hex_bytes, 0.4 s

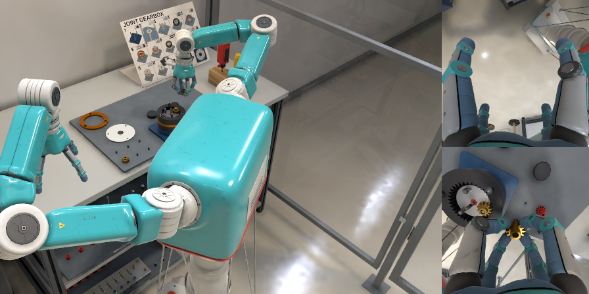R -87 937 1456, 0 100 0, 91 0 41, 21, tips 0 -17 122, 17 0 122, 0 17 122, -17 0 122. L -351 743 777, 0 100 0, 33 0 94, 126, tips 0 73 123, 73 0 123, 0 -73 123, -73 0 123. Base. Camera 1947, 4 64 77, 100 -6 0

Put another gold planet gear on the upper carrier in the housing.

6EA44E86A7FA8046E9F3D8008008008067F37FD8008008007F37F3808800800800800800800000800800800800800800800800800800800800800800800
